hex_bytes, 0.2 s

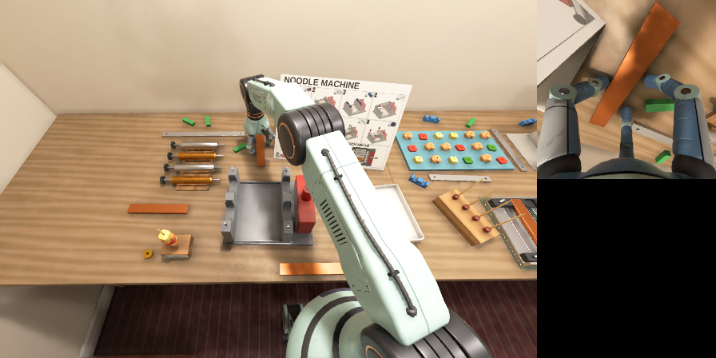R -44 679 601, 0 100 -1, -100 0 -5, 58, tips 0 -37 147, 32 18 147, -32 19 146. Base. Head 0 57. Camera 696, 0 84 54, 100 0 0

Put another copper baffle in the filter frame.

80080084D80080080096F800800800800800800800800800800800800800800
